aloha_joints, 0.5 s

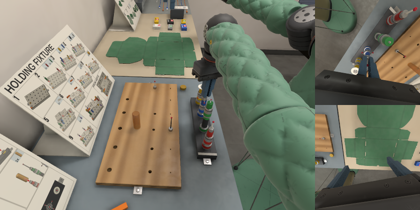R joints 53 90 -25 115 -78 115 -152, 527 -612 274, 0 0 -100, 0 -100 0, 110. L joints 96 19 -87 121 97 -91 -159, 522 -119 115, 0 0 -100, 99 14 1, 6. Torso joints 580. Base. Camera 798 336 516, -17 -72 -67, -98 22 1
[1.681, 0.324, -1.522, 2.119, 1.693, -1.589, -2.771, 0.06, 0.919, 1.564, -0.435, 2.002, -1.362, 2.007, -2.661, 1.00, 0.580, 0.000, 0.000, 0.000]

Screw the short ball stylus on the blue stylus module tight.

[1.681, 0.325, -1.518, 2.122, 1.696, -1.591, -2.770, 0.07, 0.920, 1.566, -0.434, 2.004, -1.360, 2.007, -2.659, 1.00, 0.579, 0.000, 0.000, 0.000]
